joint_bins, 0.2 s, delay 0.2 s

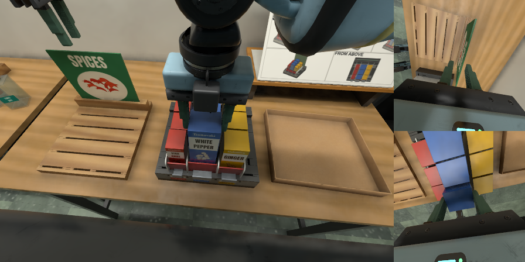R joints 139 14 -89 107 111 -90 94, 389 6 1032, 0 0 -100, -1 -100 0, 59. L joints 143 45 -98 76 -76 103 -58, 574 333 1087, 0 0 -100, 100 0 0, 28. Torso joints 383. Base. Camera 195 6 1275, 58 5 -81, 8 -100 0

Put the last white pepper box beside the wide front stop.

127 128 127 129 126 129 129 123 128 128 128 128 128 128 128 65 128 128 128 128
